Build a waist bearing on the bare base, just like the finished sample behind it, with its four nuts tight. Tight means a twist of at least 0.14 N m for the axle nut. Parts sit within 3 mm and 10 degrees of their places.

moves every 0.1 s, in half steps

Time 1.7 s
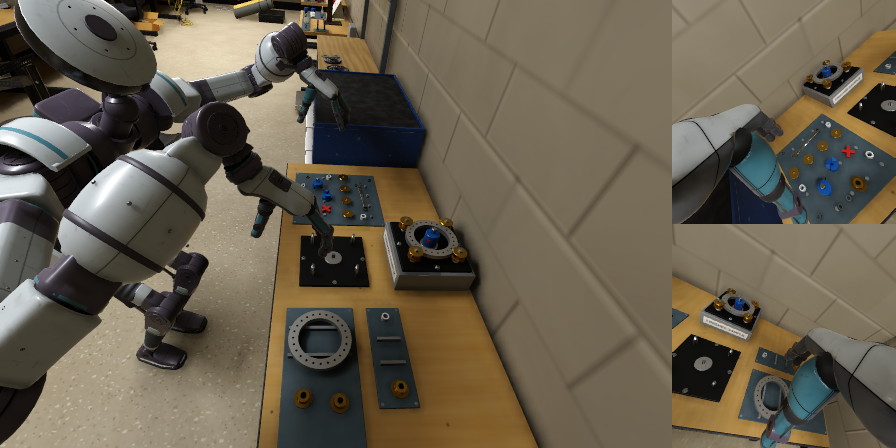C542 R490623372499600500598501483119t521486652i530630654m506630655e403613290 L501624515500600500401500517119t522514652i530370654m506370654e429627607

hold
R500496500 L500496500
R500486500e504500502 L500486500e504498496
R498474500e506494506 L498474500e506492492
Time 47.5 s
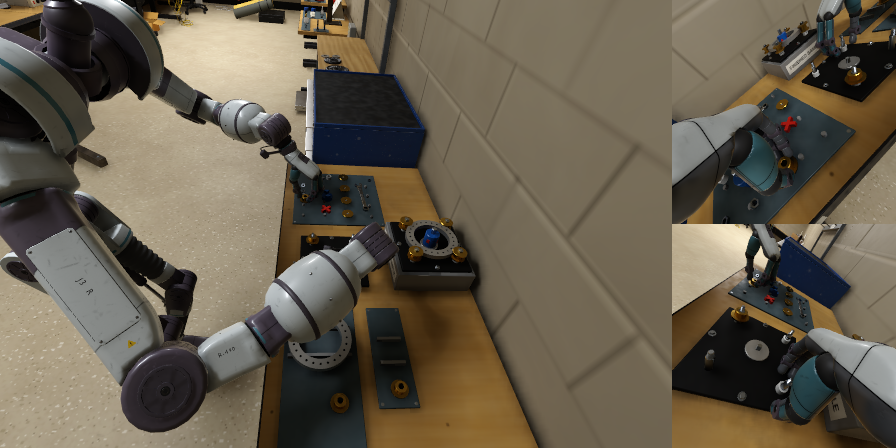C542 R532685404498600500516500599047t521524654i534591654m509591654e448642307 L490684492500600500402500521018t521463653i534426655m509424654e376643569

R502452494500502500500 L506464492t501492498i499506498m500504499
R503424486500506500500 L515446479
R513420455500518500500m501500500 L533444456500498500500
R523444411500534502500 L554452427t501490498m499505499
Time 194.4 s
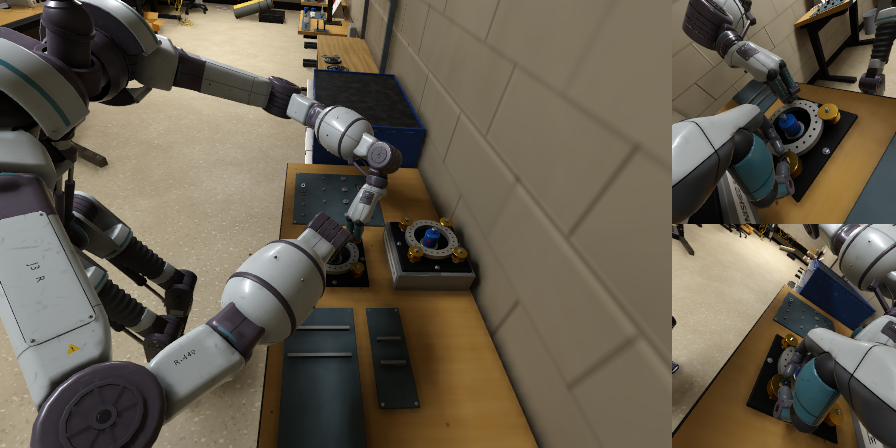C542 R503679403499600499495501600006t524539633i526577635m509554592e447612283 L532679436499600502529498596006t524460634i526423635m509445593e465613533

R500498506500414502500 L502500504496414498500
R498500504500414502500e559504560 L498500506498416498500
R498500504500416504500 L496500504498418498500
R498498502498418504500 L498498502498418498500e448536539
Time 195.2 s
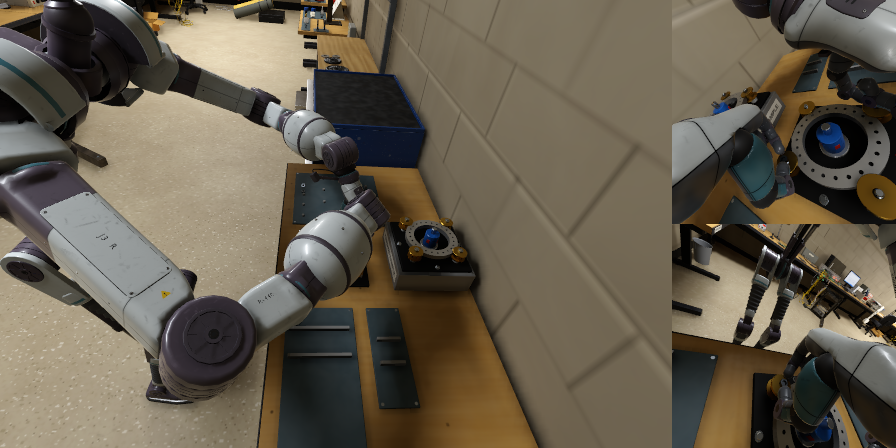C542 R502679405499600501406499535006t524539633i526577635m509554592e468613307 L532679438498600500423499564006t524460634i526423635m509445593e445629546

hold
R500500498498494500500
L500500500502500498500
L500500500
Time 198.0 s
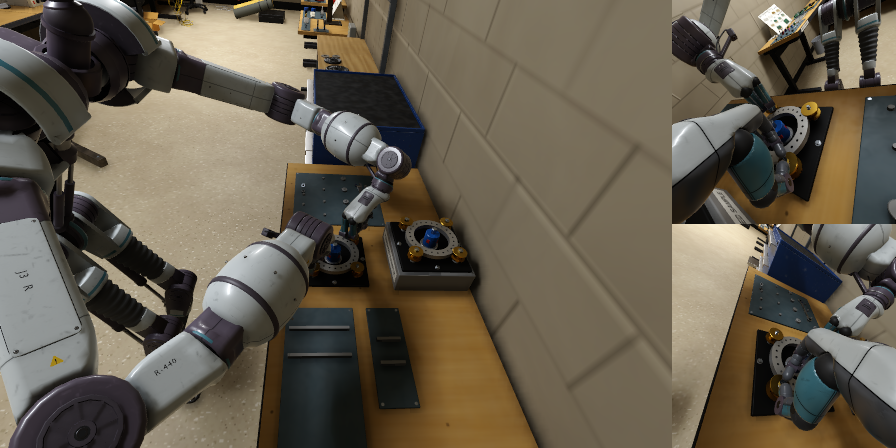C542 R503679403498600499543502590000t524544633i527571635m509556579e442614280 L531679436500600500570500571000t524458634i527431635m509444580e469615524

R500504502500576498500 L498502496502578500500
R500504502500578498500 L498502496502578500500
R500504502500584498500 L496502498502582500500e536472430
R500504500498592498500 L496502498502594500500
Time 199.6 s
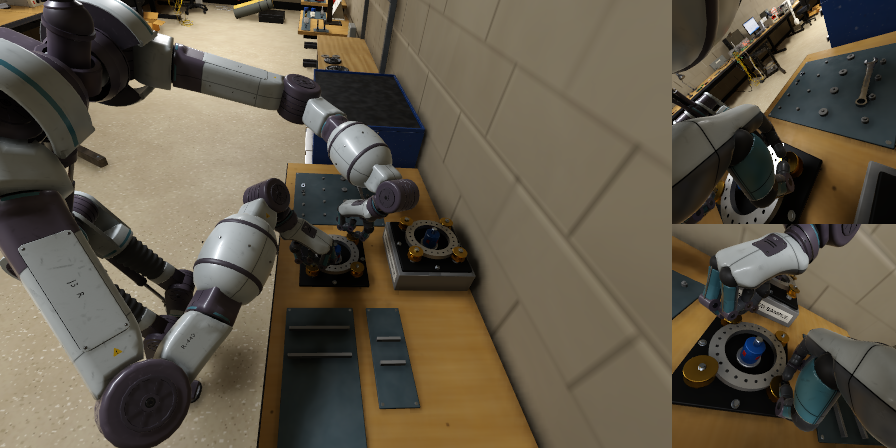C542 R501679402499600499598501478000t523543633i527572635m509556579e442641299 L530679436500600501585500447001t525459634i527431636m509444580e483601500

R502502500500460500500t500499500i500502500 L504502498500460500500t500502500i500498500
R502502500500434500500t500498500e482444435 L506500498500434500500t500503500i500498500
R504502500502414502500t500496500i499504500 L506500498500414500500t500505500i499494500m500500501
R504500500502404502500t500496500 L506500498500404500500t500502500i499492500m500501506e479524543
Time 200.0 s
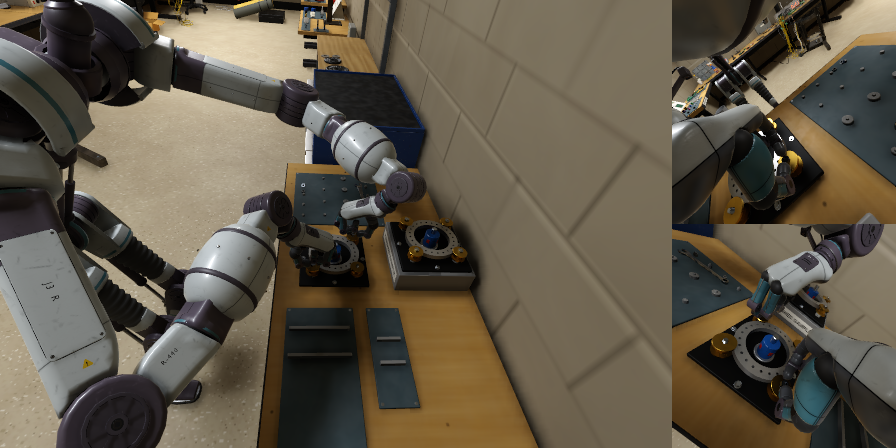C542 R502679402498600498596502526005t523540633i527575635m509556579e440631289 L531679435500600502600500493006t524462634i527426636m509444580e481605502

R504498502504402500500 L504502500498404500500t500500499i499494500m500502509
R504498502506410500500t501500500i500501500m500499505 L506500502498410500500t500498500i500498500m500502509
R504500502506418502500m500498509 L504502504496418500500m500500507e468524568
R502500502504422502500m500498509 L504500502496424500500t500499500i500501500
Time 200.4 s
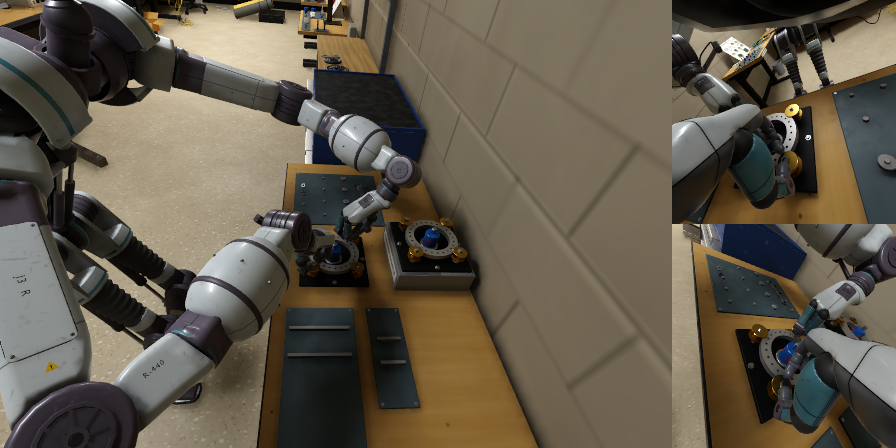C542 R502679403499600498563502578006t524539633i527576635m509554586e439618280 L532679436500600502585499553006t524461634i526422636m509446591e476610514

R504498502504424502500m500500508 L504498502498424500500m500499503
R502500502502424502500i500501500 L502502502498424500500e459518576
R502498502502424502500m499501504 L502500504498424498500
R502498504502420502500 L502500504496422498500
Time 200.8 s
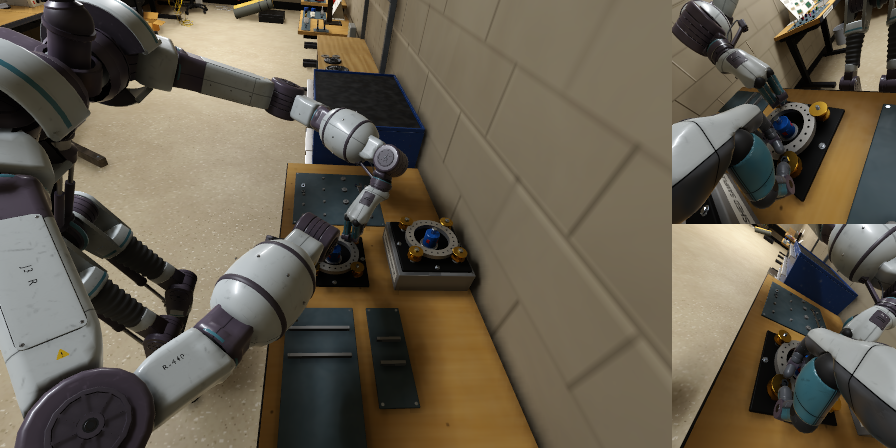C542 R503679403500600499514501599006t524539633i527577635m509554592e445612281 L532679436499600503546498589006t524461633i526423636m509445593e468613528

R502498504502416502500 L502500504496418498500e447508577
R500500504500414502500 L502500506498416498500
R500500506500414504500 L500500506498416498500
R498500504500416504500e560504564 L498502504498418498500
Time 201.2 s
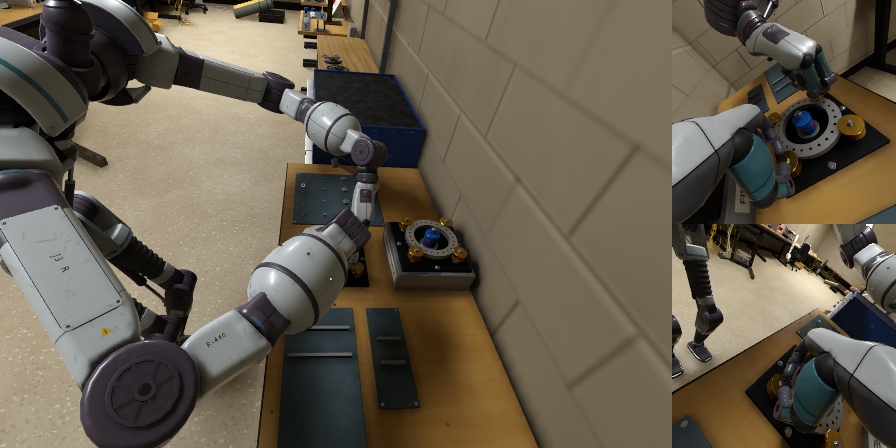C542 R502679404499600500455500590006t524539633i527577635m508554593e454613290 L532679437498600502488498599006t524461633i526423636m509445593e459613542

R498498504500418502500 L498500502498418496500e451526545
R498498504498418502500 L498498502498420496500e442568525
R498500504498416502500 L494502502498418496500e434604500
R498498504498416502500 L498500504500416496500e445594489
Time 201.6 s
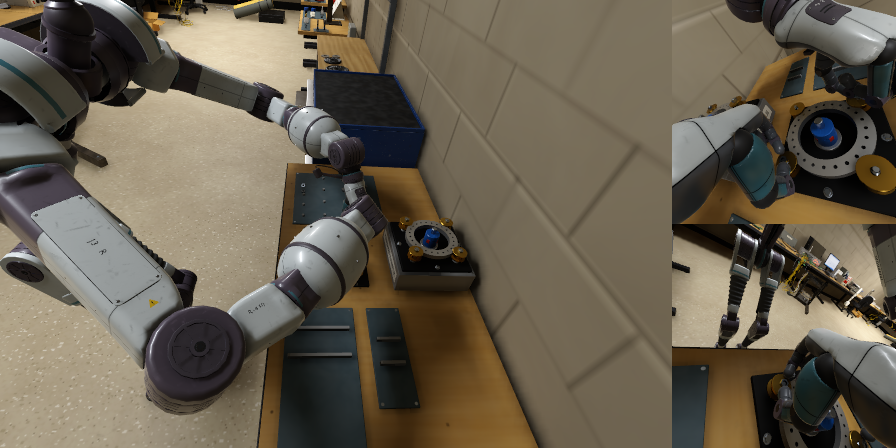C542 R502679404499600501414499550006t524539633i527577635m508554593e465613303 L532679437498600501435498576006t524461633i526423636m509445593e448625547

R498498502498432502500 L500498504500434496500
R498500502496464502500 L500498500500466496500
hold
L500500498
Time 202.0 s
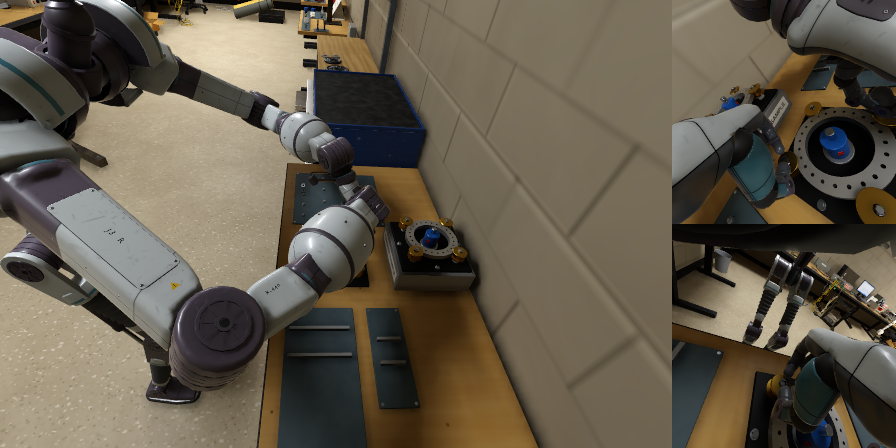C542 R501679405498600499404499529006t524539633i527577635m508554593e471612310 L532679438500600500420500560006t524461633i526423636m509445593e444632545

hold
R500500500500500500500
Rt500502500i500499500 Lt499499500i500502500
Rt500505500i500496500 Lt500495500i501505500
Li501505500
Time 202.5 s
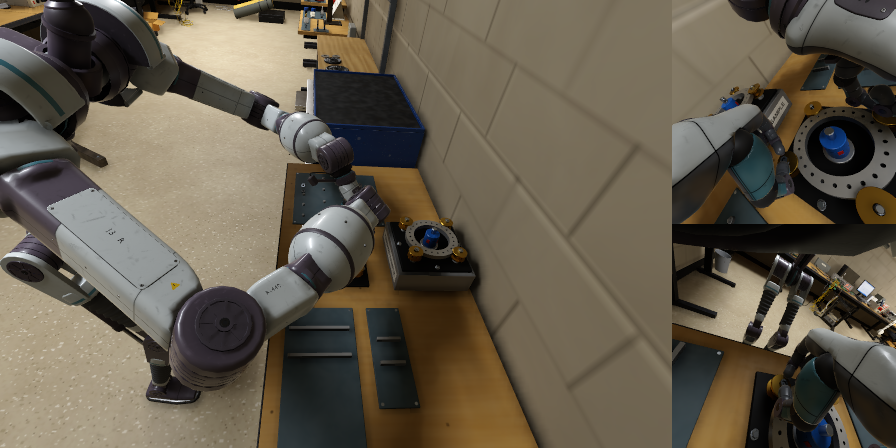C542 R501679404498600499404499529003t524542633i527575635m508554593e471612310 L532679438500600501420500560002t524458634i527426636m509445593e444632545

Rt500504500i500495500 Li501505500
Rt500503500i500495500 Lt500501500i500505500
Rt500498500 Li500505500
Rt500500499i500499499 Lt500499499i500502499
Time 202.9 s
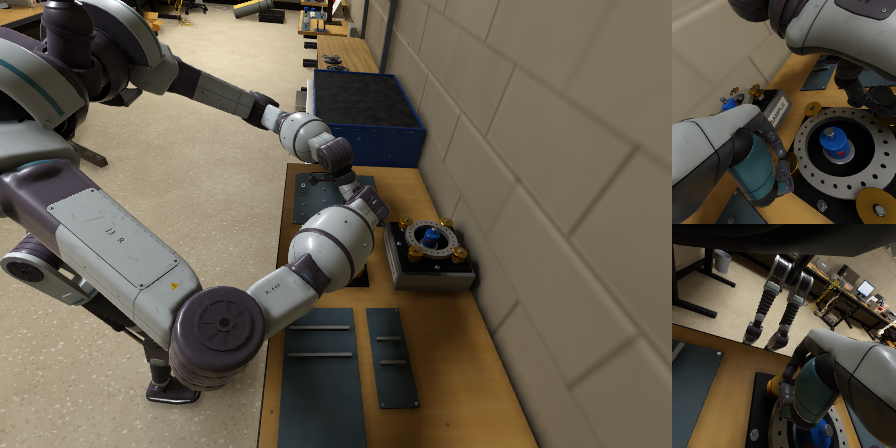C542 R501679404498600499404499529000t524543634i527572636m508554593e471612310 L532679438500600501420500560000t524458634i527430636m509445593e444632545

Rt501502498i501497498m500500498 Lt500496498i500503497m500500498
R502500500500506500500m501500496 L500502500500504500500m500500496
R502500500500532500500t501503499 L500502498500532500500t501495498i501504498
R502500500500562498500t500503499i500496498m500500496e465504450 L502502496500564500500i501505498m500500496
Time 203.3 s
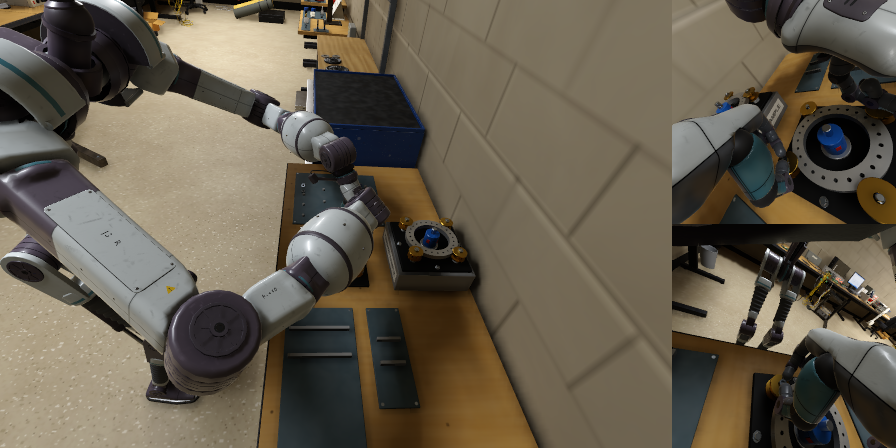C542 R502679405499600499410499543000t524544633i527571635m509554589e470612309 L532679438500600501430500571000t524457633i527430635m509445589e444631546

R502502498500580498500t500504499m500500496 L502502492500580500500t501494498i501506498m500500496e542434506
R502502498502584500500t500505498i500496498m500500496 L500502492500582502500m500500496e556416499
R502502498502582500500m500500496 L500502494500582502500t501492497m500500496e553440483
R500502498502582500500t501506497i501495498 L500502496498582502500i501506497m500500496
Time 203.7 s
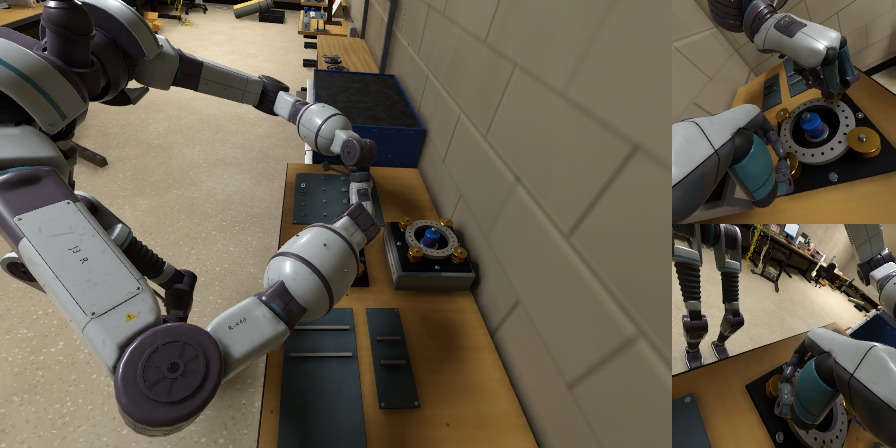C542 R502679404499600498448501585000t524544633i527571635m509555584e460612296 L532679437500600501480499598000t524458634i527431635m509445584e454617546

R500502498502584498500t501507497m500501497 L500502496498584502500t501491496m500500496
R500504498502586498500t501508497i501494498e442492438 L500502496500586502500t501490496i501507497m500500497
R500504498502586498500t501509496m500501497 L498502494500586502500m500499497
R498504498502582498500i501494497e444508457 L498502494500582502500e553484425
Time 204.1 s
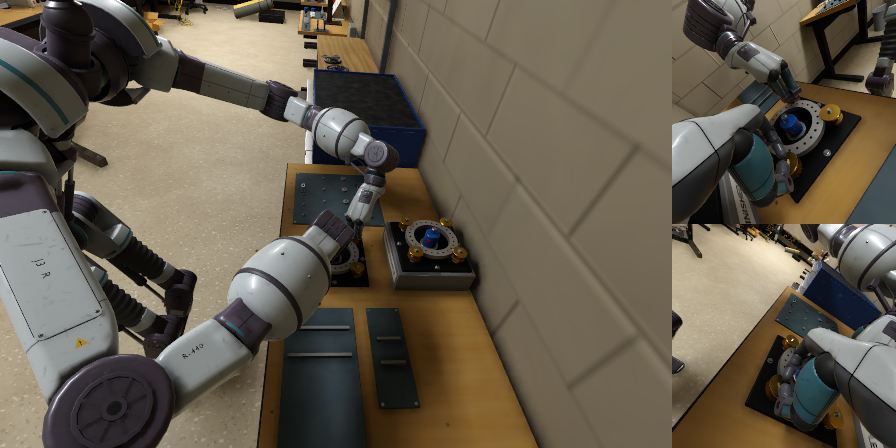C542 R503679403498600498506502600000t524543633i527570635m509556581e450611284 L532679436500600500539500592000t524458634i527431636m509444580e463617534

R498504498504578498500m500500498e444528469 L498502496502580502500
R498504498502576498500m500500498 L498502496502578500500
R498504500502576498500 L496504496502578500500t501489495m500500499
R498504500500578498500 L496504496502578500500
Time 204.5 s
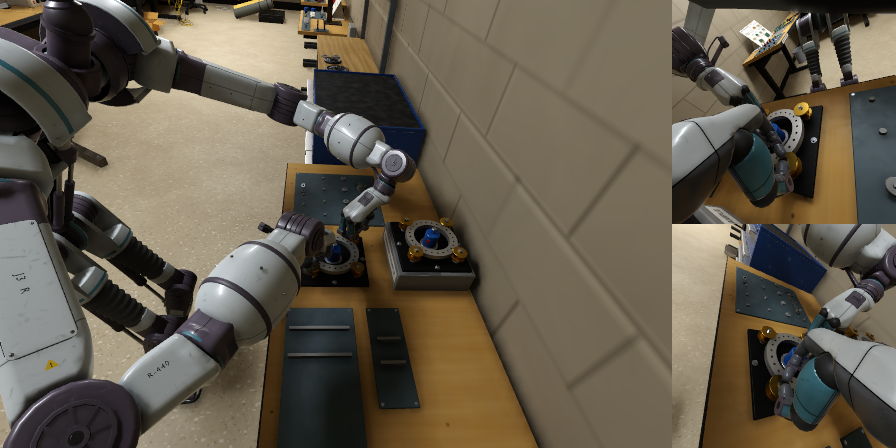C542 R503679402498600499557502582000t524543633i527570635m509556579e441616279 L531679436500600500581500558000t524458634i527431636m509444579e471614520

R498504500500578498500 L496504498502578500500e538474428
R498504502500584498500 L496504498502584500500
R498504502500592498500 L496504498504592500500
R498504502498600498500 L496504500504598500500e530470438
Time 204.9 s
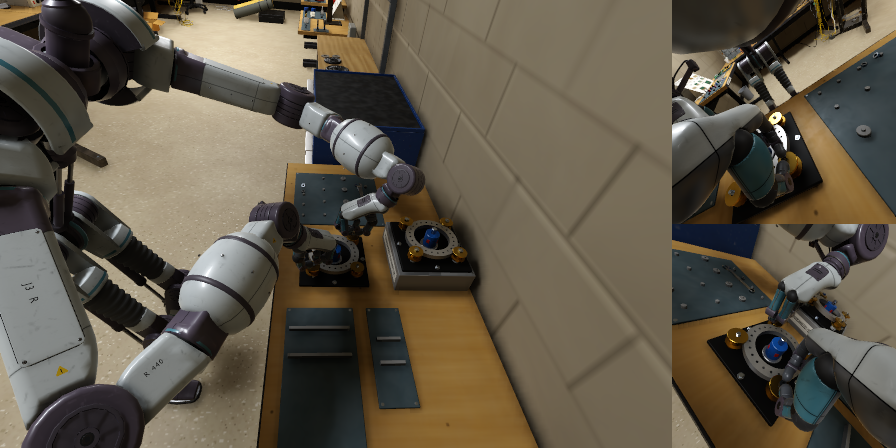C542 R502679402498600501594502535000t524543633i527570635m509556579e437626283 L530679436500600500600500501000t524458634i527431636m509444578e478609507

R498502502498604498500 L496504500504604500500
R498502502496606500500e538576596 L496504502502606500500
R498502502496580500500e539548578 L496504502502578502500
L498504500502538502500
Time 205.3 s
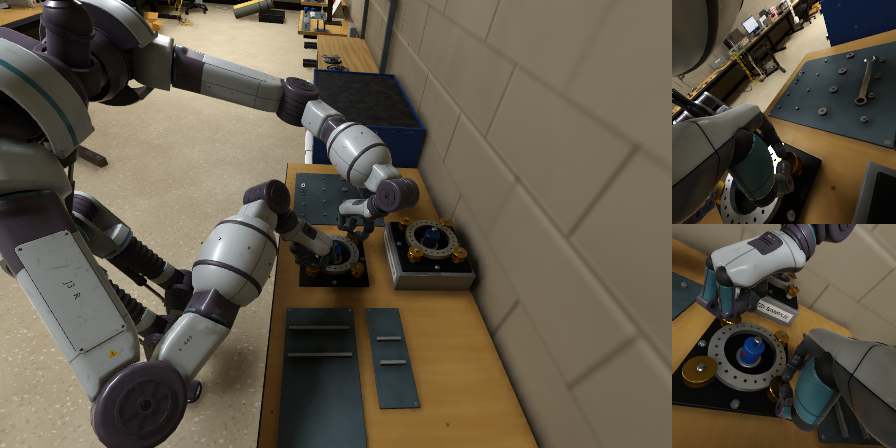C542 R501679401498600501597502474000t523543633i527570635m509556579e441640298 L530679437499600500582500443000t524458634i527431636m509444578e482603500

R502502502496510500500
hold
hold
R504502502498496500500i501495498 L498502498502496500500t501491495e502490498
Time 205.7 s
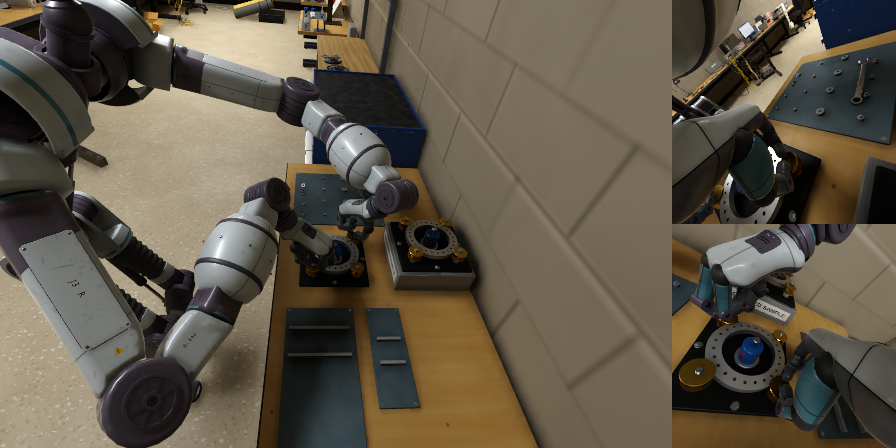C542 R501679401498600500596501473000t523543633i527570635m509556579e442641300 L530679437499600500581501442000t524458634i527431636m509444578e482603500

R502500502498492500500t501504498i500498499 L500502498500492498500t500496498i500503499e506486498
R502500502500484500500t500499500i500501500 L500502496500486500500t499500500i500499500e502492500
R502502502500474500500 L502502498500474500500t500501500
R502502502500450500500i500501500 L504502496500450500500t500502500i500499500
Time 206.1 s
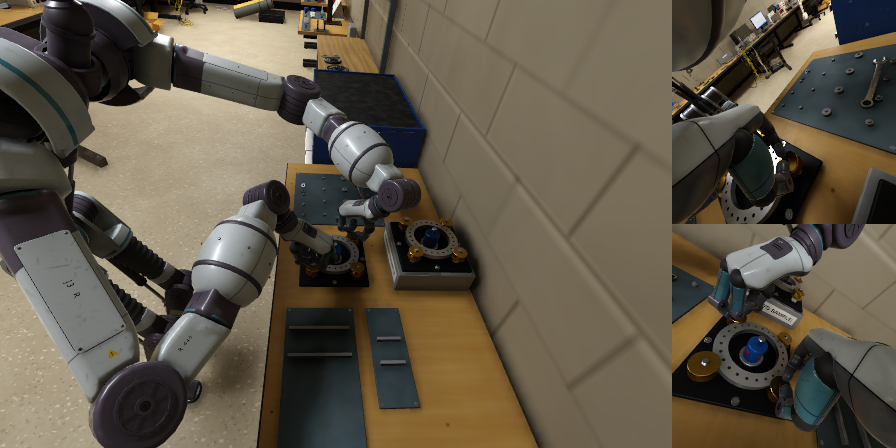C542 R502679402499600499599501487001t523542633i527571635m509556579e442639297 L530679436500600501589501454000t524458634i527430636m509444578e483601500

R502502500500424500500t500498500i500502500e480438429 L506502498500424500500i500499500
R502502500502408500500t500497500i500503500 L506502498500408500500t500503500i500498500e484526535
R504500500504402502500t500495500i499504500 L506502500500402500500t500505500i499494499m500501502
R504500502504404502500t500497500i499504500m500499503 L506500500498406500500t500503500i499493499m500501507
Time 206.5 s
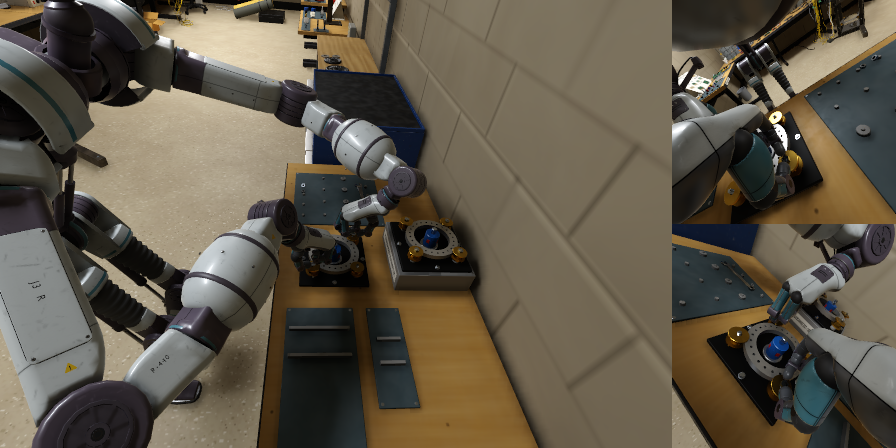C542 R502679402499600498587502549006t523538633i527574635m509556579e439626284 L531679435500600502599500517006t524462634i527425635m509445579e480606506

R504498502504414502500t501500500m500499508 L504500502498414500500t500500499i499495500e468524568
R502500502504420502500m500498509 L502502504498420500500i500499500m500500507
R502498500504424502500m500499509 L504500504498424500500m499500507
R502500502504426502500m500500506 L502502504496424500500t500499500m499500507e460518574
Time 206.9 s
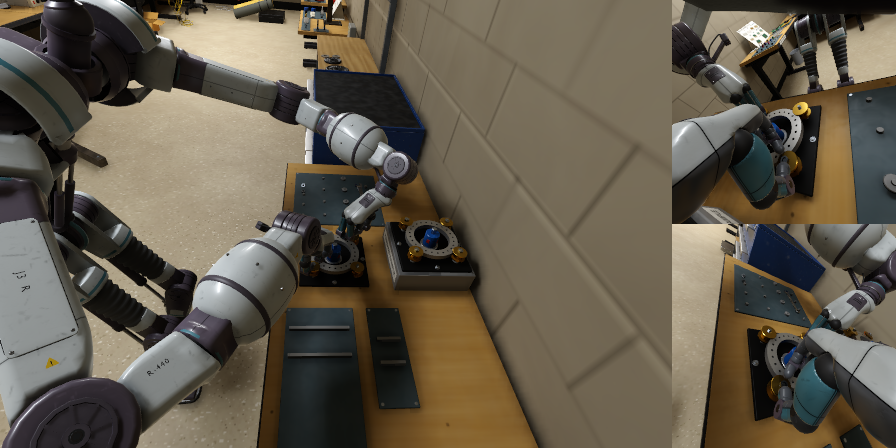C542 R502679403499600498547502588006t524539633i526576635m509553589e441615279 L532679436499600502574499567006t524461633i526423635m509445589e473611518

R502500502504426502500m500501504 L502500502496426498500
R502500502502426502500 L502500504498426498500
R500502504502422502500i500501500m500500502 L502502504498422498500
R500502504500416504500 L502500504498416498500e449506579
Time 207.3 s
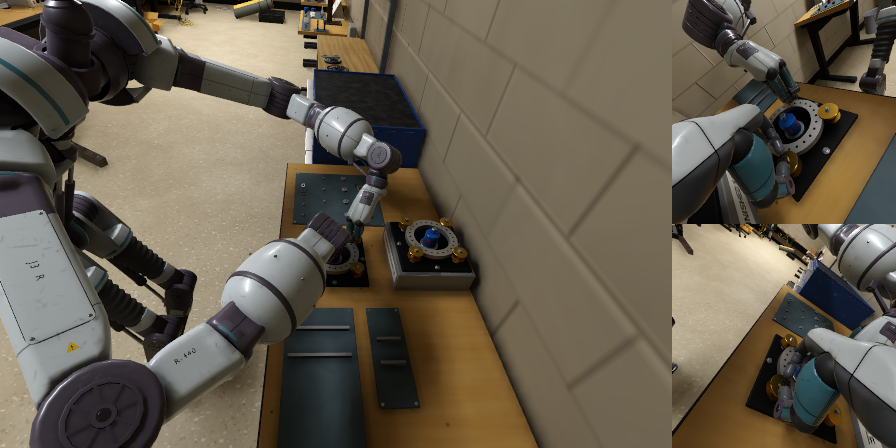C542 R503679403500600500495500600006t524539633i526577635m509554592e448611283 L532679436499600502528498596006t524461633i526423635m508445592e465614532

R500502504500412504500 L500500504496414498500
R498500504500414502500e561504560 L500500504496416498500
R496500504500416502500 L498500504496418498500
R496498504498418502500 L498498504498420498500e448536537
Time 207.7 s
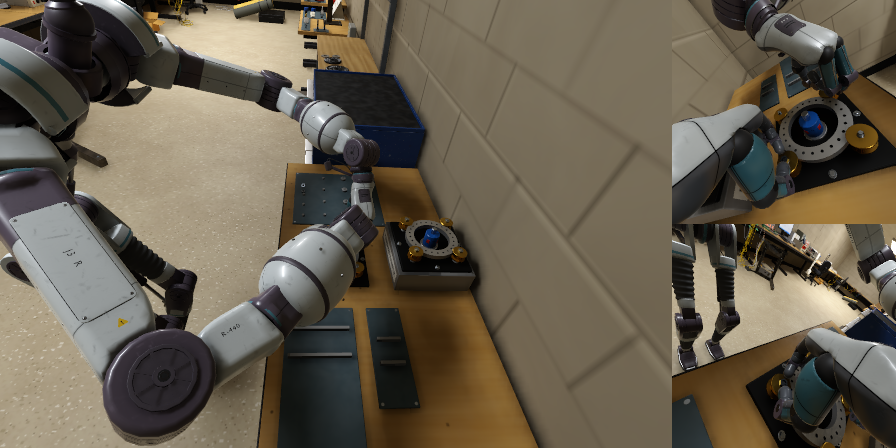C542 R502679404500600501439499580006t524539633i526577635m509554593e458612293 L533679437499600502470498595006t524461633i526423635m508445592e456613546

R496500504498418504500 L496500502498420498500e437582514
R498500502498416502500 L498502502500418498500e434606494
R498502502496418502500 L500502506500418496500
R498498502496442502500 L500498504500440496500
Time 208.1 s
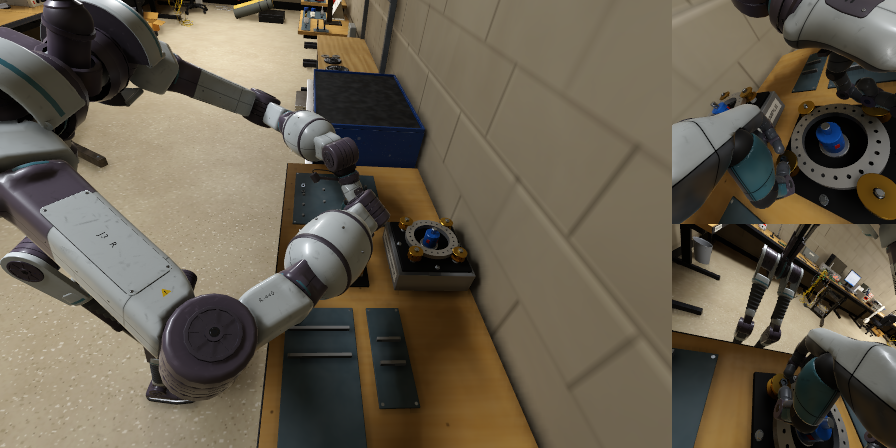C542 R502679405499600501406499535006t524539633i526577635m509554593e469612307 L532680438498600500423499564006t524461633i526423635m508445592e445630546

R498500502496474502500 L500496500
hold
hold
Rt501501500 L500502500502500498500i500501500
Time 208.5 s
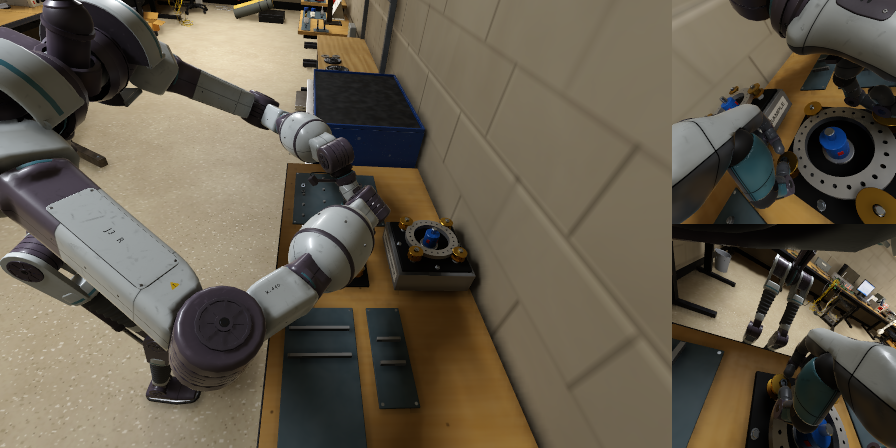C542 R502679404499600499404499530006t524539633i526577635m509554593e471611310 L532679438499600500420499560006t524461633i526423635m508445592e444631545

R500500500t500505500i500496500 Lt500496500i501504500
Li501505500
Rt500504500i500496500 Lt500496500i501505500
Rt500503500i500496500 Lt500497500i500505500
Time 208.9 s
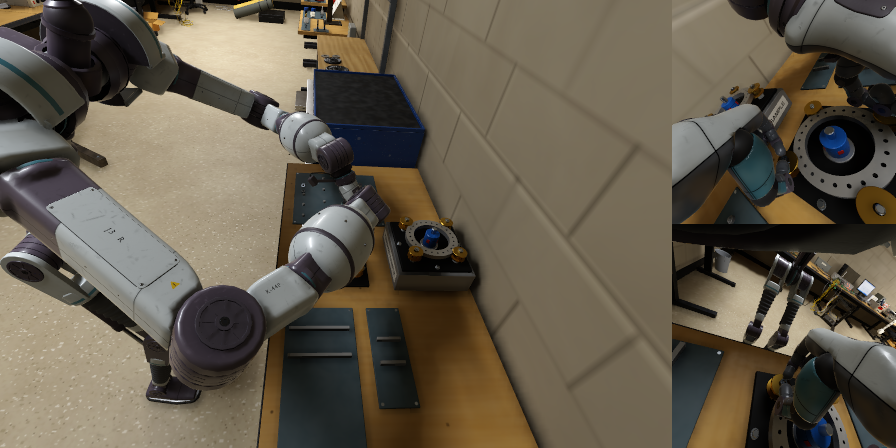C542 R502679405499600499404499530000t524544633i527573635m509554593e471611310 L532679438500600501420499560000t524457633i527428635m508445592e444632545

Rt500503500i500496500 Lt500502500i500505500
Rt500503500i500500501 Lt500501500i499500500
Rt500499499i500499499 Lt500498498i500502498
Rt501502498i501497498m500500498 L500502500500502500500i500502498m500500497
R500502500500526500500i501496498m500500496 L500500498500526500500t500496498i500504498m500500496
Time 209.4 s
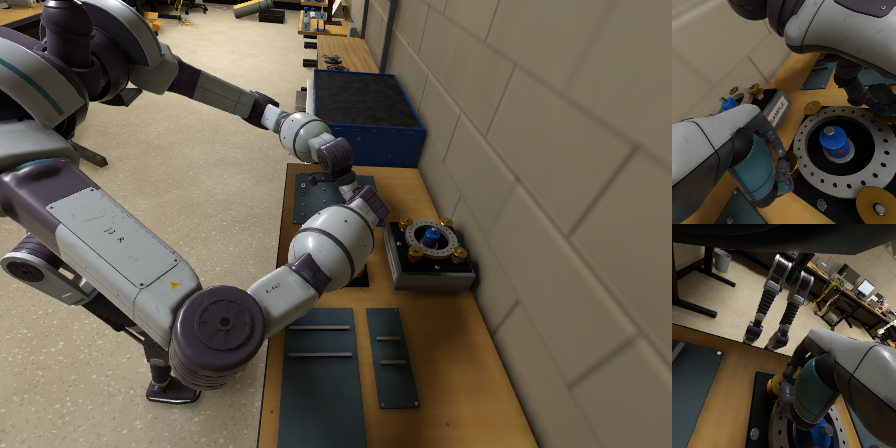C542 R502679405499600499405499531000t524545633i527572635m509554592e471611310 L532679438500600501421500561000t524457633i527429635m508445591e444632545

R500502500500558500500t501503499e469504454 L502500494500558500500
R500502498500578500500i500496499m500500496 L502502492500580500500i501504499m500500497e538444506
R500502498502582500500t500505498m500500496 L500502492500584502500t501496499m500500497e552422501
R502502498502582498500i500496498m500500496 L500500494498582502500t502494499m500500497e553436487
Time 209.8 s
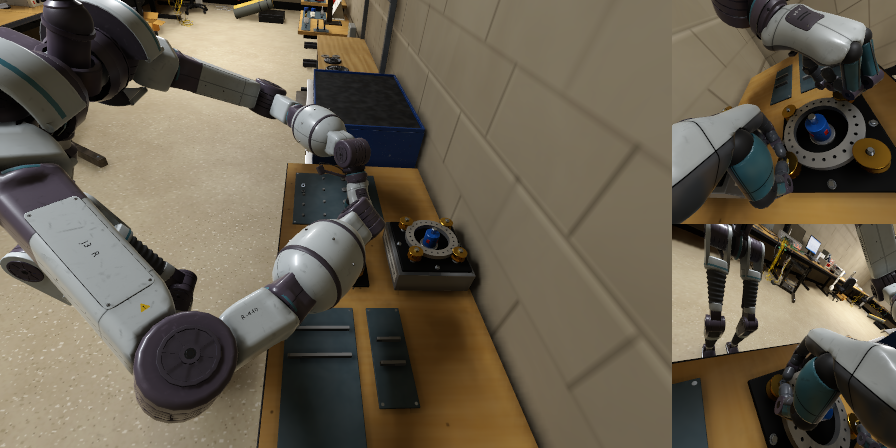C542 R502679404498600498434500575000t524544633i527571635m509554587e464612300 L532679437500600502464498593000t523458633i528431635m508445587e451621547

R502504498502582498500t501507497i501496498m500500496 L500500496498580502500t502494498i500504498m500500497
R500504498502584498500t501508497i501495498m500500497 L500502494498582502500t501492497i500504498m501500497
R500504498502586500500i501494497m500501497e442492438 L498502494500586502500t502492497i501505498m501500497
R500504498502586500500t501509496m500501497 L498502494500588502500i501506497m500500497
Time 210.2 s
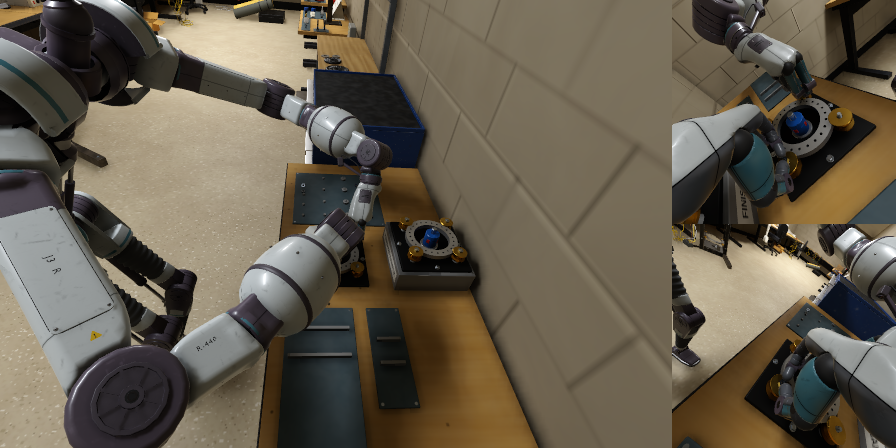C542 R503679404498600498488502599000t524544633i527571635m509555583e453611287 L532679436501600501522499598000t524458634i527431635m509445583e459617538

R500504500504584498500e445504455 L498502494502584502500t501491496m500500497
R498504500504580496500i501493497m500501497e436542468 L496502496502580502500
R498502500502580498500e439560482 L496502496502580502500
R498504500500580498500 L496502496502580502500i501507497m500499498
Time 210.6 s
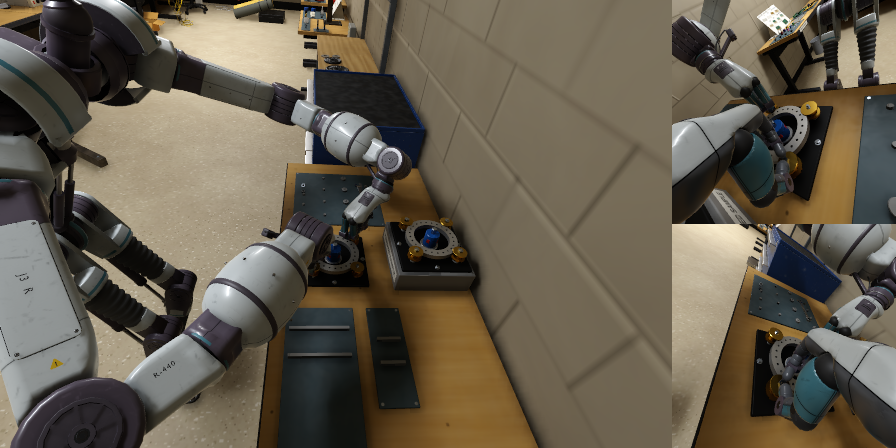C542 R503679403497600499544502590000t524543633i527570635m509556579e441617281 L532679436500600500571500570000t524458634i527431635m509445581e469615524

R498504500500580498500 L496502498502582500500e542474426
R498504500500580498500 L496502498502582500500
R498504502500586498500 L496502498502586500500
R498504502500596498500 L496504500502594500500e534470432
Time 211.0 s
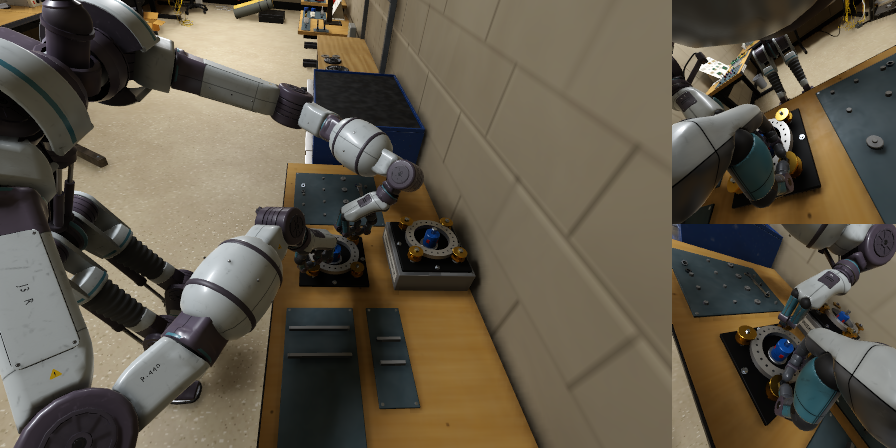C542 R502679402497600500586502550000t524543634i527570635m509556579e436626282 L531679436500600499598500518000t524458634i527431635m509444579e477611510

R498504502498604498500 L496504500502602500500t501490495
R498504502496608498500 L496504502504608500500
R498502502496606498500e530582602 L496504502504608500500e520466463
R500502502496576498500e534546574 L496504502504576500500
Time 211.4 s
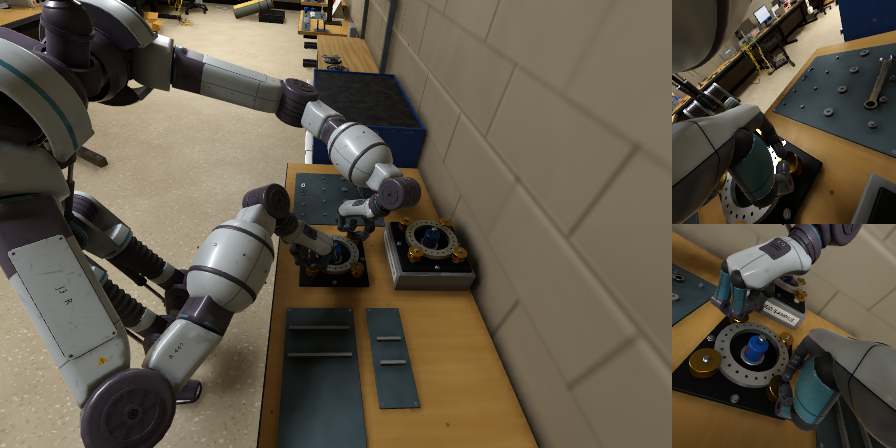C542 R501679401498600501598502480000t523543634i527570635m509556579e437643297 L530679436500600500585500447000t524458634i527431635m509444579e482604501

R502502502496534500500 L498502500502534500500
R504502502496508500500
hold
hold
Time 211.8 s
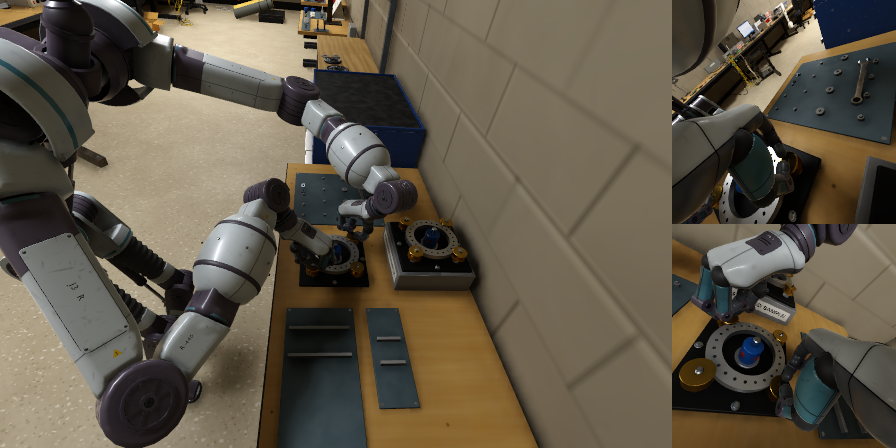C542 R501679402499600500596501473000t523543634i527570635m509556579e440645301 L530679436500600501581500442000t524458634i527431635m509444579e482602500

R504502502498496500500t502508497i501494497 L500502498500496500500t501491496i501505497e502494496
R504502502500492500500t501504499i501498499 L500502498500492500500t500496499i500502499e504490496
R502502502500486500500t500499500i500501500 L502502498500484500500t500501500i500499500e502494498
R502502502500474502500 L502502498500474500500
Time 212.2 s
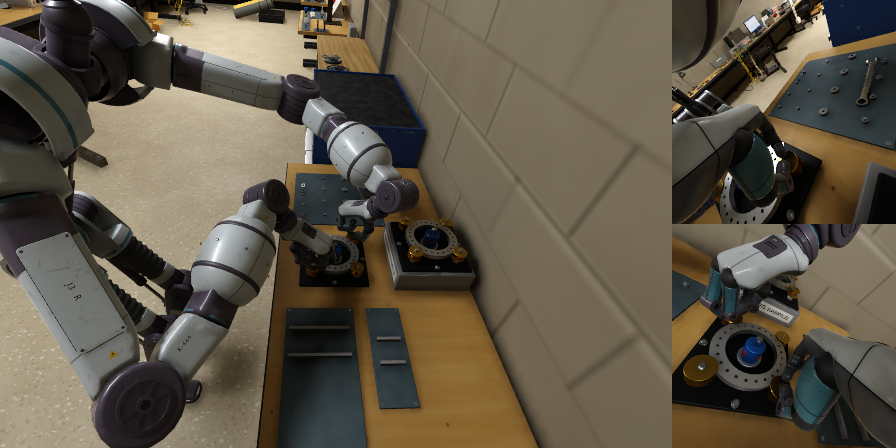C542 R501679402499600500598501480000t523543634i527570635m509556579e439643300 L530679436500600501586500448000t524458634i527430635m509444579e483601500

R502502502500450502500t500499500 L504502496500450500500t500502500i500499500
R502502500500424500500t500498500i499502500 L506502498500424500500t500502500i500499500
R502502500502406500500t500497500i499503500e481420417 L506500498500406500500t500503500i500498500e484526537
R504500500502398500500t500495500i499504500 L506502500498400500500t500504500i499496500
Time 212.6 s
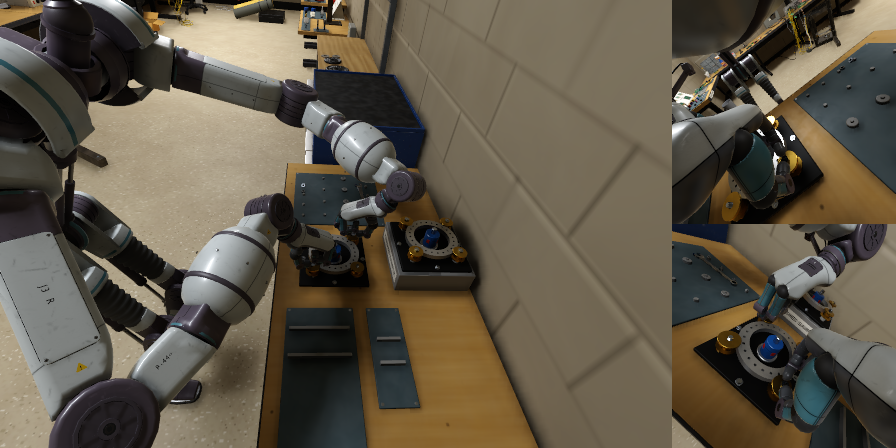C542 R502680402499600498594502534004t523540634i527573635m509556579e437633288 L531679435500600502600500501004t524460634i527428636m509444579e481605503

R504500500504402502500 L506500500498404500500t500503500
R504498502506412502500t501499500i500503500m500499505 L506502504498412500500t500501500i499496500m500501506e468524568
R504498502506418502500t501501500m500500507 L504500502496418500500t500499500m500500507
R502498500504422502500t501502500m500500507 L504500504496420500500t500498500m500500507
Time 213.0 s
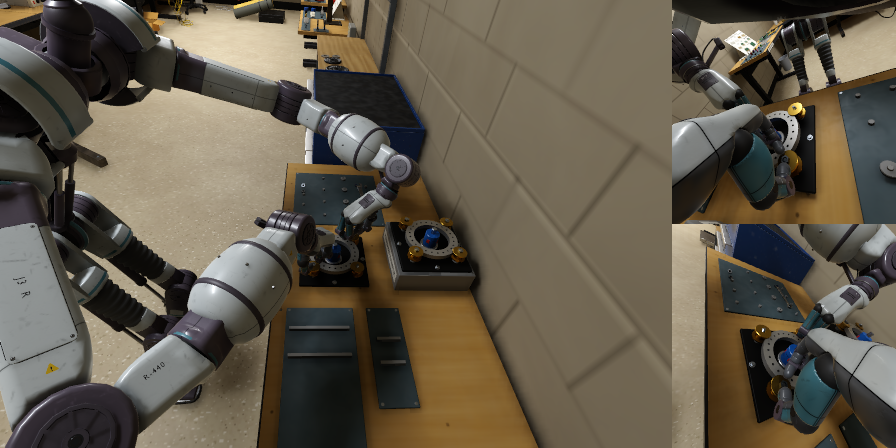C542 R503679403499600498556502583007t523538634i527576635m509555585e438619280 L532679436500600502581499559007t524462634i526424636m509445585e475610516

R502500502504422502500m500500507 L502500504496422500500m500500507e459520576
R502500504502424502500m500499506 L502500504498424500500m500501506
R502500504502422502500m500499505 L502500504498422498500m500501505
R500500504502418504500 L502502504498418498500e449512579
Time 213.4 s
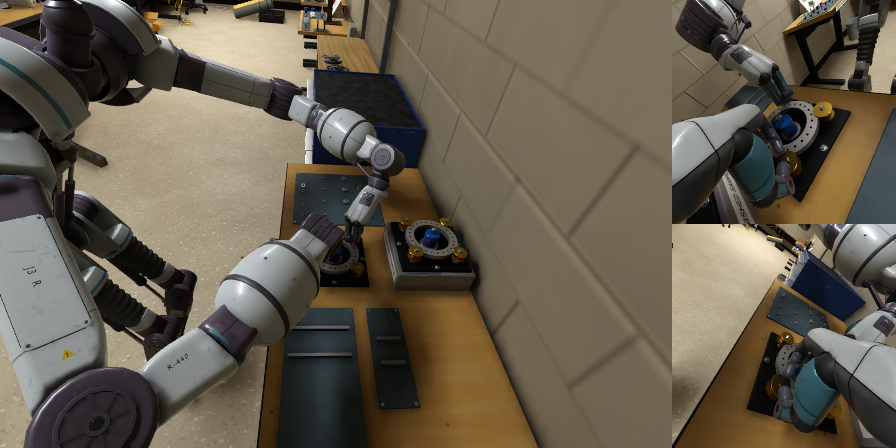C542 R503679403500600499505501600006t524539634i527577635m509554592e445614282 L532680436499600503538498593005t524461634i526423636m509446592e467613530

R500500504500412504500m500500502 L502498506496414498500
R498500506500410502500 L500500504496412498500m500500501
R498500506500414502500 L500500504498414498500e452496565
R498498504500418502500 L500500504498418498500e453510549
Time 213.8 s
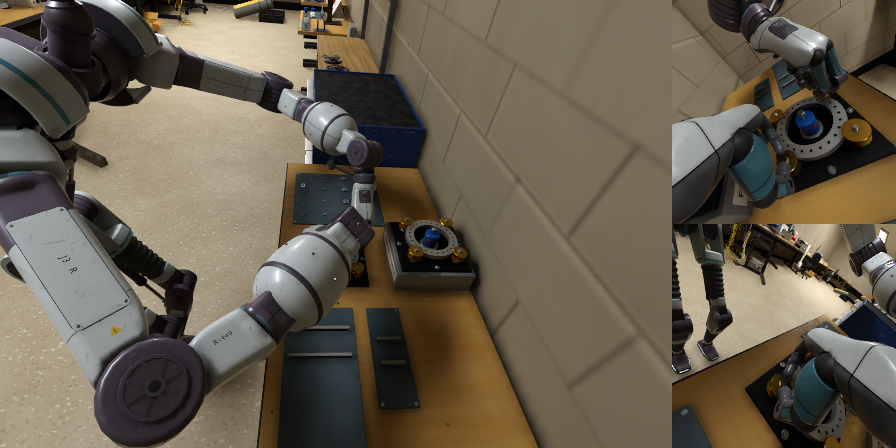C542 R502679404500600500447500585006t524539634i527577635m509555593e455616292 L533680437499600502478497597005t524461634i526423636m509446593e457614544

R498498502498418502500 L498498502498420496500e444552531
R498500502498416502500 L496502502498418496500e436596506
R496502504498414502500 L498500504498416496500e440602490
R498498504498424502500 L500498504500426496500
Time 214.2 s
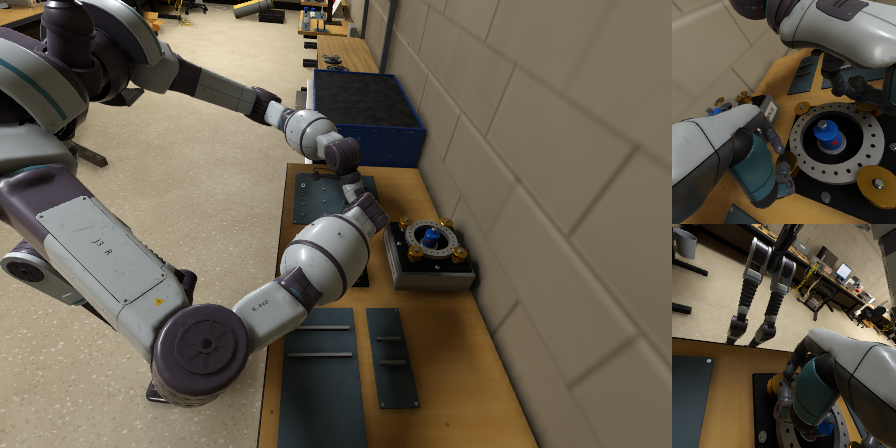C542 R502679404500600501409499541006t524539634i527577635m509555593e466615305 L532680438498600500428499569005t524461634i526423636m509446593e446628546

R498498502496454502500 L500498502500456496500
hold
hold
L500500500502500498500
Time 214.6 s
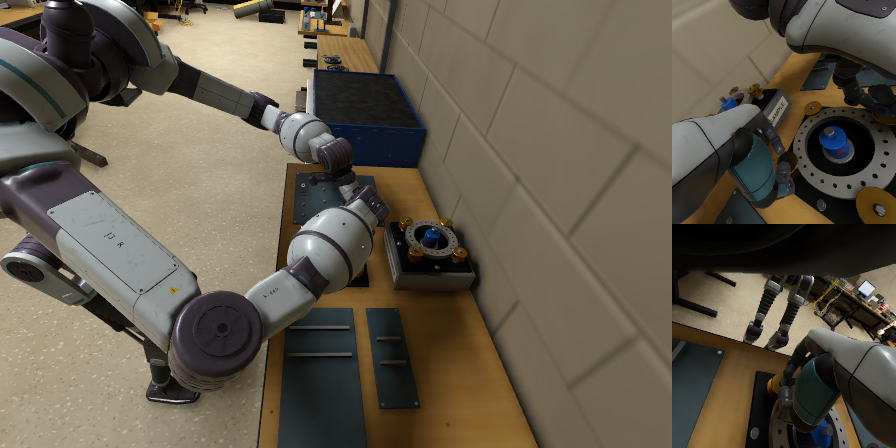C542 R502679404499600500404499529006t524539634i527577635m509555593e470614310 L532679438500600500420500560005t524461634i526423636m509446593e444632545

L500500500
hold
Rt500503500i500497500 Lt500497500i501503500
Rt500505500i500495500 Lt500495500i501505500
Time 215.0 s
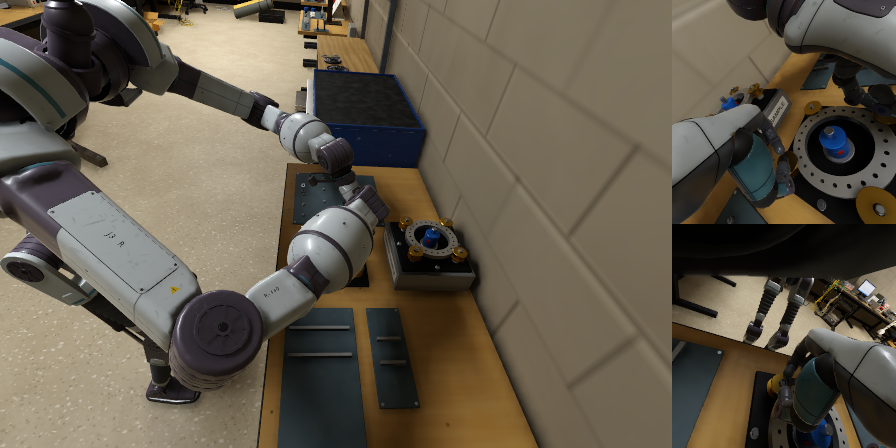C542 R502679405499600499404499529004t524540634i527575635m509555593e470614311 L532679438500600501420500560004t524459634i527425636m509446593e444632545

Ri500495500 Li501505500
Rt501504500i501495500 Lt500496500i501505500
Rt500503500i500500499 Lt500501499i500505500
Rt500503500 Li500502500
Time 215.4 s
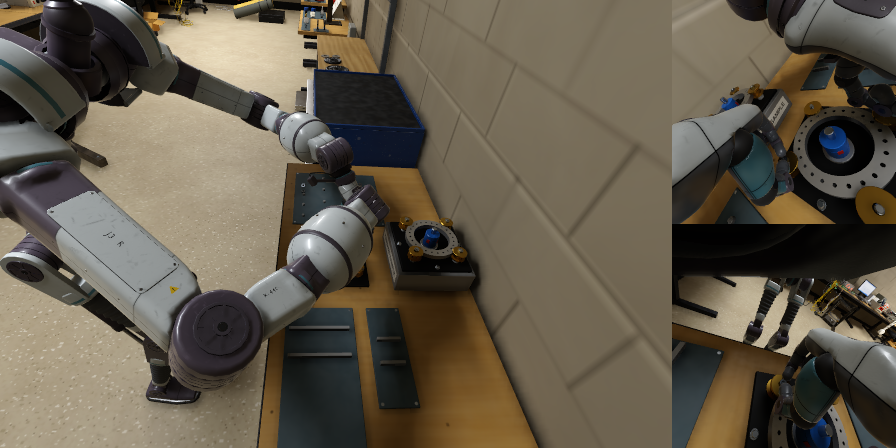C542 R502679405499600499404499529000t524545634i527572636m509555593e470614311 L532679438500600501420500560000t524457634i527430636m509446593e444632545

Rt500499499i500498499 Lt500498498i500503498m500500499
R500502500t501502498i501494499m500500498 Lt500496498m500500497
Rt501505497i501491497m500499496 Lt500495498i500503498m500501496
Rt501507496i502491496 Lm500500496
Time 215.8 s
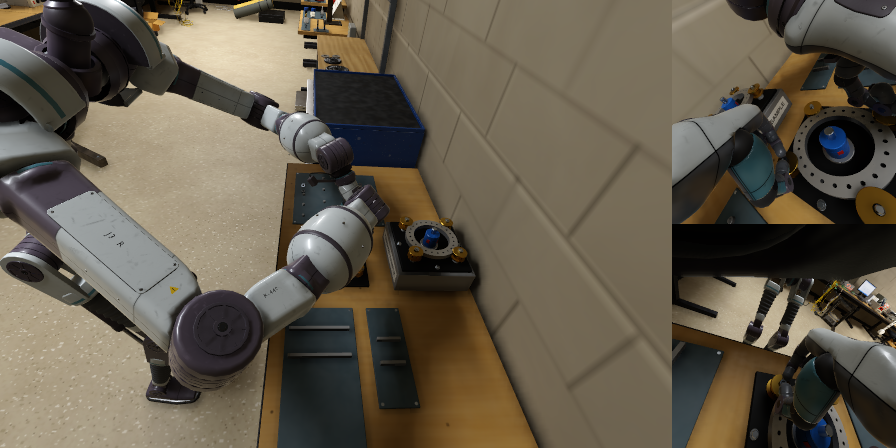C542 R501679405499600499404499529000t524545633i527572636m509554590e470614311 L532679438500600501420500560000t524457633i527430635m509446590e444632545

R502502498500510500500m500500496 L500502500500510500500i501504498m500500496
R502502500500540500500t501508496i502491496m500500496e480500469 L502502498500540502500m500500496
R502504500500568500500m500500496 L502504494500568502500m500500496
R502504498500582500500m500500496 L502504492500580500500t501495498i501505498m500500496e544430505
